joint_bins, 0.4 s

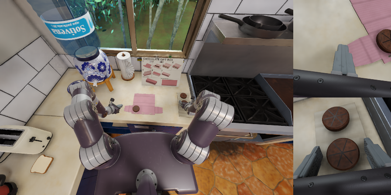R joints 34 42 72 57 155 40 4, 487 -400 33, 73 -16 -67, -21 -98 1, 88. L joints 25 59 33 93 124 51 -7, 471 220 41, 61 -43 -67, -58 -81 0, 0. Torso joints 901. Base. Camera 15 -4 864, 55 -2 -83, -4 -100 0

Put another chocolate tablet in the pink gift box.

128 130 127 126 128 128 128 239 128 128 128 128 128 128 128 0 128 128 128 128
